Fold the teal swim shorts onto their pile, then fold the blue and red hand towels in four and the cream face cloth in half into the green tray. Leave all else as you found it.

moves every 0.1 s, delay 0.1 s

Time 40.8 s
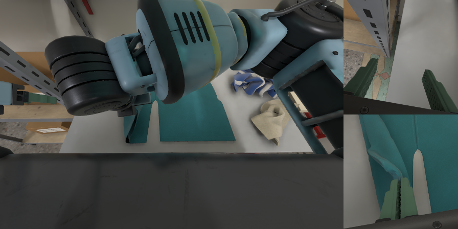C563 R475573301492589545599500517003e551527301 L405572301500589546600500499069e356528216 E500563

L528509524508502499500
L525510526508502499496
L521511530508502500500
L517512535509502500497
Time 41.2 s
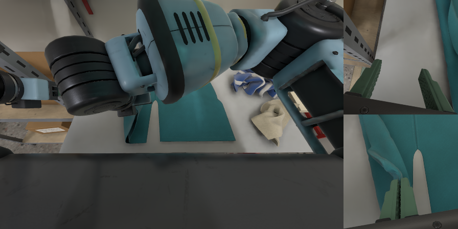C563 R475573301492589545599500517003e551527301 L416575311503583555600500496058e357536231 E500563

L514512540510502499500
L512513543510502499497
L510512545510503500500e510519524
L510512545510503500500e512517524
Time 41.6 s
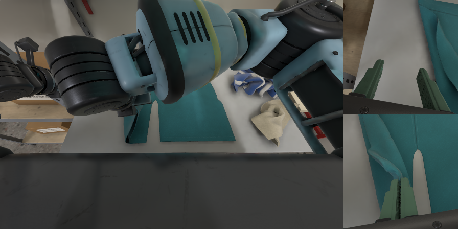C563 R475573301492589545599500517003e551527301 L423581328505575566600500493052e360546244 E500563

L509509544508502499500
L509509543505502499500
L508508541503501500500
L508507539502501500500
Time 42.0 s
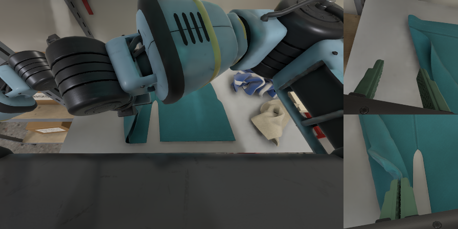C563 R475573302492589545599500517003e551527301 L427586347508568573599500489052e366554255 E500563

L507505537502501500500
L506504535502501500500
L505504532502501500500
L504503527502501500500
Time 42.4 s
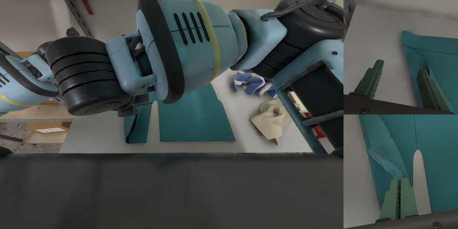C563 R475573301492589545599500517003e551527301 L431588364509566575599500487052e374559266 E500563

L502501517
hold
hold
hold
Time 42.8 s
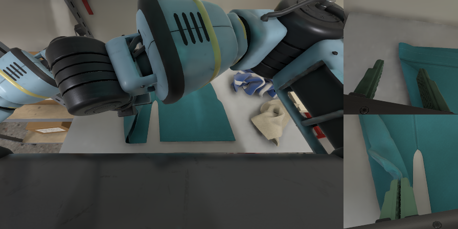C563 R475573301492589545599500517003e551527301 L432589372510564576599500486052e378560270 E500563

hold
hold
L505501507499499500500
L510501515498498500500
L512503519496498500500
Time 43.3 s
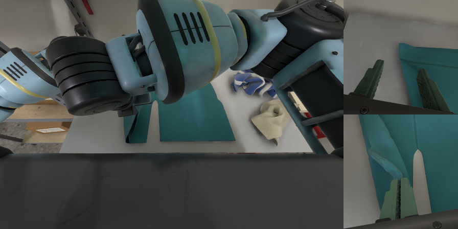C563 R475573302492589545599500517003e551527302 L433589373510565576599500487052e379560271 E500563

L512505519496498501500
L512505518496497501500
L512506517496496500500
L510508515496497500500
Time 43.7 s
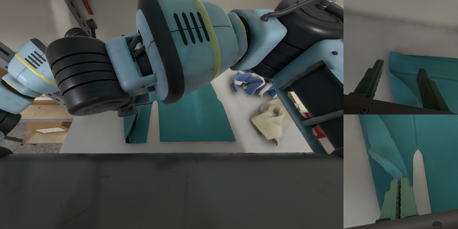C563 R475573302492589545599500517003e551527301 L438591381507569572600500491052e388561280 E500563

L508510512496497501500
L506512509497498501500
L505515507
L503517505
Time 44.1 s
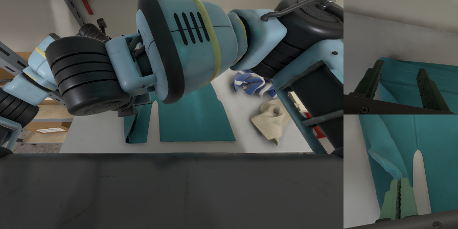C563 R475573302492589545599500517003e551527301 L442595386503573568600501495052e396561286 E500563

L501516503
L501509501
L501504500
hold
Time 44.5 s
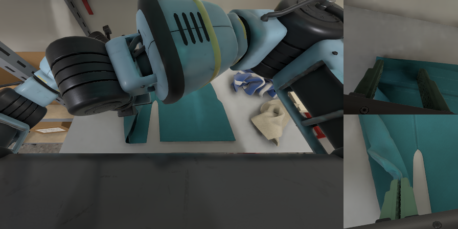C563 R475573301492589545599500517003e551527301 L443601388503573568600501495052e398563286 E500563

L500500500
hold
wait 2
L500502500
L500504500
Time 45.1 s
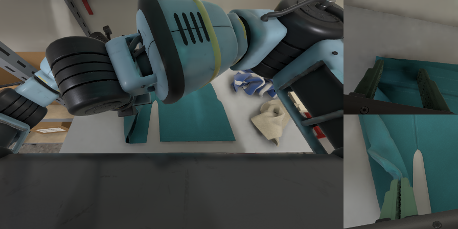C563 R475573302492589545599500517003e551527301 L443601388503573568600501495052e398564286 E500563

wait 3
L500502500
hold
L500502500
hold
hold
L501502500500500500490
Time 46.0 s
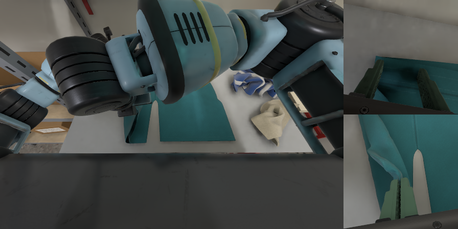C563 R475573302492589545599500517003e551527301 L443602388503573568600500495052e399564286 E500563

L503502500500500500490
L503502500499500500495
L503502500499500500490
L503502500
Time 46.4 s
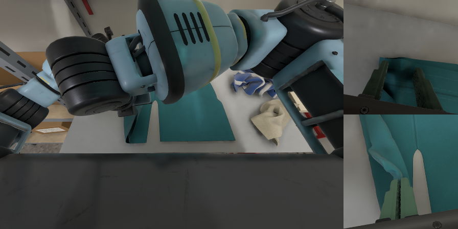C563 R475573302492589545599500517003e551527301 L444602388503573568600500495033e399564286 E500563

L503502500500500500495
L504502500
L503502500500500500493
L504502500
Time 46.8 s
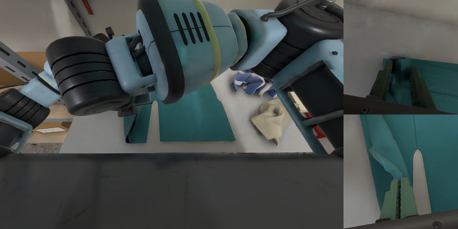C563 R475573302492589545599500517003e551527301 L445602388503573568600500495021e400564287 E500563

L503502500499500500495
L504502500
L503502500500500500494
L504502500
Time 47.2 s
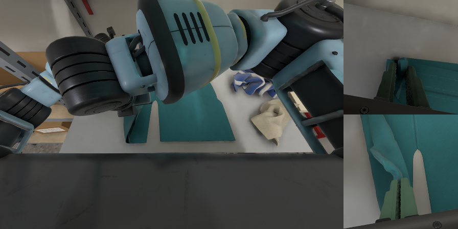C563 R475573302492589545599500517003e551527301 L446602388503573568600500495011e400564287 E500563

L504502499500500500496
L504502499
L503503500499500500500
L504503500
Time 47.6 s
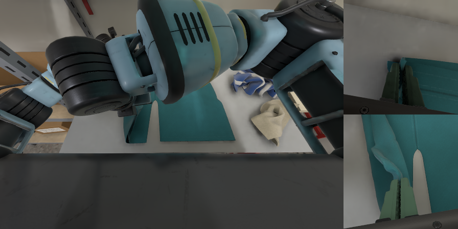C563 R475573302492589545599500517003e551527301 L448602388503573569600500495007e401565287 E500563

L504503500
hold
hold
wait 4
R503494499498500503500 L501497500501501500500
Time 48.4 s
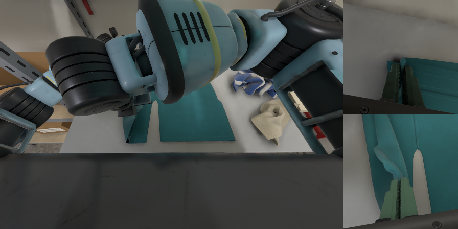C563 R475573302492589545599500517003e551527301 L449602388503573568600500495007e402565288 E500563

R506489498495501507500 L502491500502502500500
R508486498494501509500 L503487501503503499500
R509486498494500509500 L504485502503504499500
R510485497493500509500 L505485502504504499500
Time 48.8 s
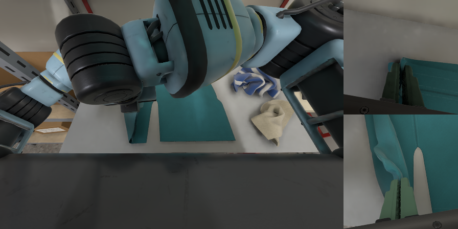C563 R477569301485590540598509516003e557528302 L449599388506571570600500492006e400564287 E500563

R511485497492501510500 L507484502504504499500
R513485497492501510500 L508485501504504500500
R515485497492501511500 L510485502505504500500
R516486496492501512500 L511485502505505499500
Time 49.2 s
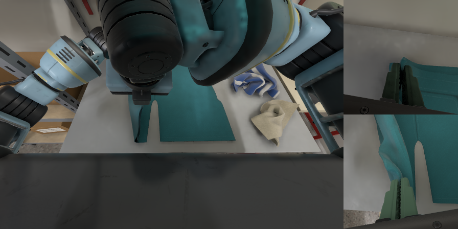C563 R482562300472591530596525513003e569531303 L452592388510567574599500486006e399562287 E500563

R517486496492500512500 L513485502505505499500
R519486496492500512500 L515486502504505499500
R521487495491500512500 L518487502504505499500
R524487495491499511500 L522486502504505499500
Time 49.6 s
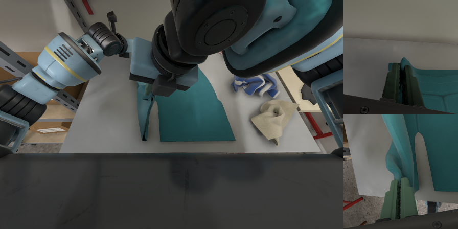C563 R489556298456587520590543509003e584536301 L458586389517561577598500479006e400561288 E500563

R526487495492498511500 L526487502504506499500
R527489494492499511500 L528489502505506499500
R527491494491499511500 L529491502505506499500
R526495495492498509500 L528494502503505500500
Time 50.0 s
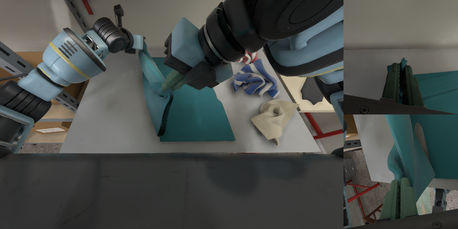C563 R500551296441580510581559504003e600543295 L468581390524556579596500471006e403561290 E500563

R525498496494498507500 L525497503502504501500
R524502496496498504500 L523500503502504503500
R523506495497498501500 L521501502502504504500
R522509496497498500500 L520500502501504504500
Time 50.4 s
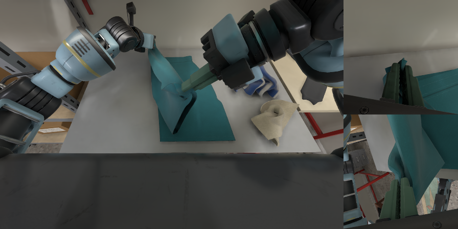C563 R511550294433574502574567500003e613550286 L480579390529554579593503464006e410560293 E500563

R521511496497498500500 L518500502501503504500
R521513496497498499500e520505481 L518501502501503504500
R520515496497498499500e519504481 L517502502501503504500
R518516497498498500500 L515502502501503504500
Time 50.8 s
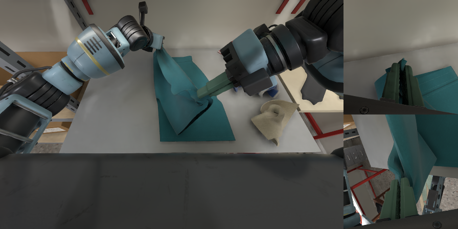C563 R521554292433574497574567500003e622553278 L489579391530555578591508459006e416559296 E500563

R516517497498498500500 L513502502500503504500
R515517497498498500500 L512501502500502503500
R513516497498498499500 L511502502501502502500
R508510498498499499500 L506502502501501502500
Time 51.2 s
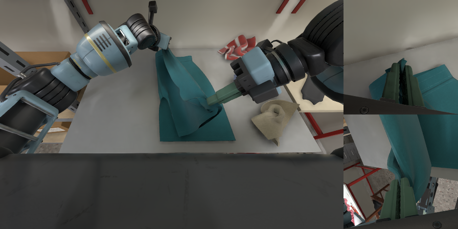C563 R528561291433574494574567500003e629555270 L496579391531556577589513455006e422558297 E500563

hold
hold
hold
hold
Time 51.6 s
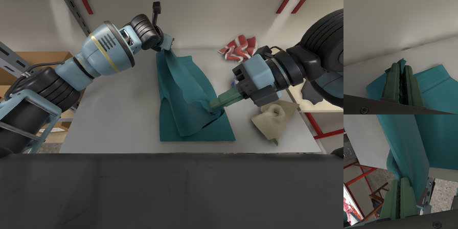C563 R530564291433574493574567500003e630556267 L498580391531556577588514454006e423557298 E500563

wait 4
R495493499500500500500 L496499501501500500500
R491486499501501501500 L494497501
R487482499501502501500 L493496501502500499500
R485480499501502501500 L493495501
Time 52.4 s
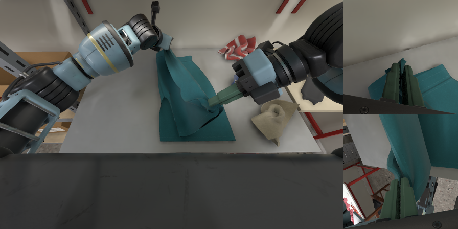C563 R527560291432574495574568500003e629555270 L496579391531555577588514454006e422557298 E500563

R483480499502501501500 L492496501502500500500
R481480499502502502500 L492496501502500500500
R479482499502502502500 L492497500503500499500
R478483498502502501500 L491497500
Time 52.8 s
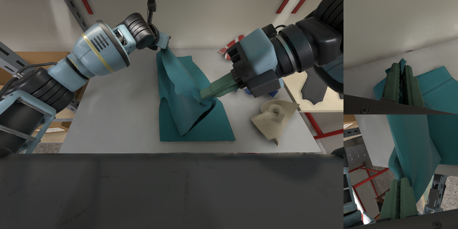C563 R520551291431572499572569500003e623552277 L494577391532553579588515454006e419557297 E500563

R477486499502502501500 L490498500502499499500
R476489499502502502500e483489516 L491497500502499499500
R475492498501502502500e481492516 L491499500502500500500
R474494497501502502500e479495516 L491498501
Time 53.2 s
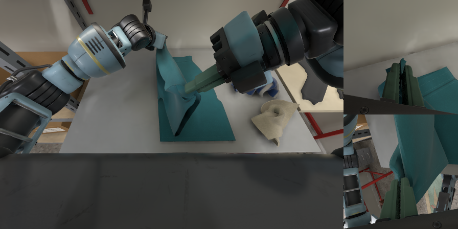C563 R510546291429571503571571500003e615549285 L491576390532550580588515455006e416558296 E500563

R473495498501502502500 L491499501501500500500
R473495498501501502500 L491498500
R474497497501501502500 L491499500
R476498497501501502500 L492499500
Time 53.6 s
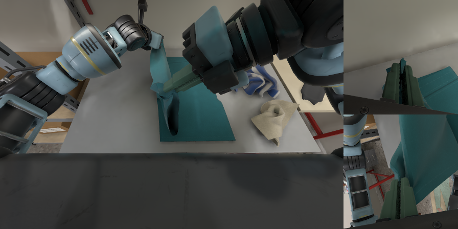C563 R499545290428569506569573500003e606547291 L487575390532549581588515455006e413558295 E500563

R478498497501501502500 L494499500501500499500
R480498497501501502500 L495500500
R487499498
L498500501
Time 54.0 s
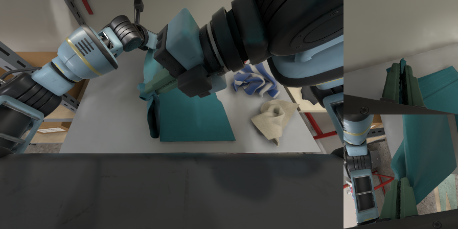C563 R490544289426567508567574500003e597546296 L485575390533549581588515455006e411558294 E500563

hold
hold
hold
hold
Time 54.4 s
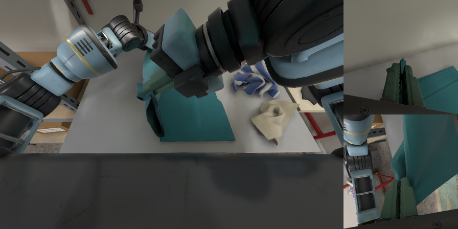C563 R490544289426567508567574500003e596546296 L484575390533549581588515455006e410558294 E500563

hold
hold
hold
hold
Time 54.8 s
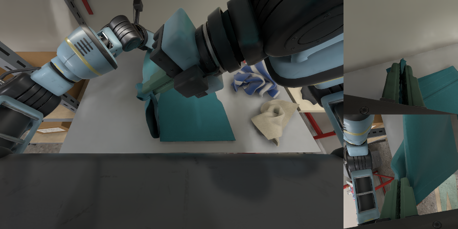C563 R490544289426567508567574500003e596546296 L484575390533549581588515455006e410558294 E500563

hold
hold
hold
hold
